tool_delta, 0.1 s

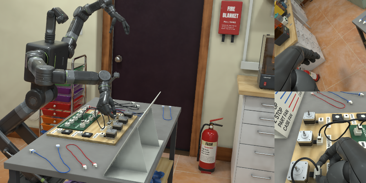R -85 588 1768, 58 79 -19, -47 13 -87, 4, tips 6 33 123, 16 58 125, 7 45 63, -10 43 56, -22 42 51. L -114 236 2510, 0 100 0, -97 0 24, 96, tips 15 12 123, 21 -106 124, 4 -106 125, -13 -107 122, -28 -104 102. Base. Camera 1498, 1 25 97, 100 -5 0

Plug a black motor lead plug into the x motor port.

R495502506503498503496t510538481i506464479m500500500r501500499l500500500 L500500500 B500500500
